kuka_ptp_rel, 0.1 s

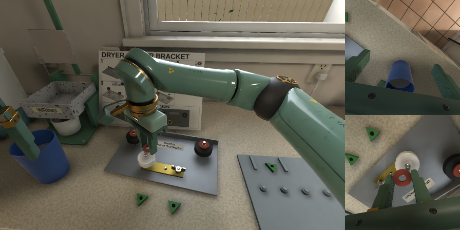R joints 99 20 -79 96 -133 125 -88, 483 -58 1004, -1 0 -100, 88 48 -1, 31. L joints 131 47 -94 113 159 -123 110, 417 202 1125, 0 0 -100, 0 100 0, 110. Torso joints 281. Base. Head -18 36. Camera 173 -27 1332, 77 -25 -59, -31 -95 0

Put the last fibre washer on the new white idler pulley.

R: PTP_REL {A1 -0.49, A2 -0.25, A3 -0.22, A4 -0.13, A5 -0.21, A6 -0.53, A7 0.36}
R: GRIP(0.0)
L: PTP_REL {A1 0.01, A2 0.06, A3 0.01, A4 0.05, A5 0.01, A6 0.00, A7 -0.01}
